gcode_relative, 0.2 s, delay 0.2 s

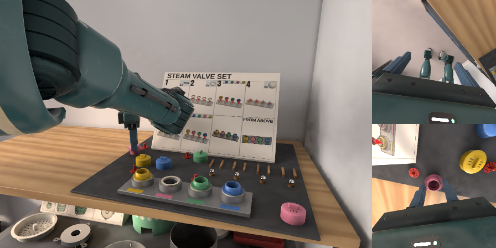R 554 -356 861, 1 0 -100, -99 13 -1, 42. L 398 124 1057, 0 0 -100, 0 -100 0, 110. Base. Camera -245 -308 1141, 93 -27 -26, -28 -96 -1

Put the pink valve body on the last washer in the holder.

T1 G91 G1 X0.0 Y-0.1 Z2.0 A0.0 B0.0 C0.0 S27.4
